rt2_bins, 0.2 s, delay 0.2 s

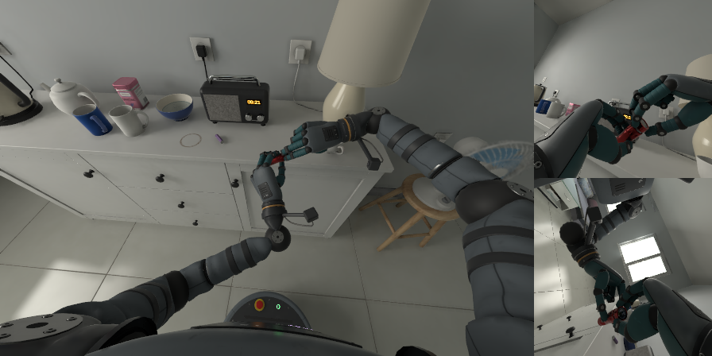R 490 -31 112, 22 68 -70, -61 65 45, 18, tips 15 30 124, 23 63 125, 7 63 125, -10 43 56, -22 42 51. L 494 3 83, 95 -24 -21, -32 -66 -69, 16, tips 15 -31 124, 23 -62 125, 6 -62 125, -10 -43 56, -22 -41 51. Camera 129 5 468, 61 5 -79, 8 -100 0

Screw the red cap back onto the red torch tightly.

0 128 128 128 128 128 128 248 128 128 128 128 128 128 128 128 128 128 128 128 128 128 128 128 128 128 128 128 128 252 128 128 128 128 128 128 128 128 128 128 128 128 128 128 128
